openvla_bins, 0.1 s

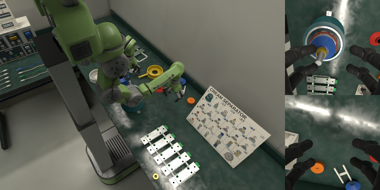R 206 12 1254, 2 64 77, -75 -49 43, 64, tips 19 -40 141, 18 40 141, -18 39 141, -18 -40 141. L -78 -132 1245, 2 65 76, 79 -48 38, 52, tips 19 35 138, 18 -33 138, -18 -33 138, -18 33 137. Base. Camera 1919, -2 -64 -77

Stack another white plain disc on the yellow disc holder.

128 128 128 128 128 128 129 128 128 128 128 128 128 128 128 128 128 128 128 131 119 136 127 125 125 114 128 128 128 128 128 128 128 128 128 128 128 128 128 128 128
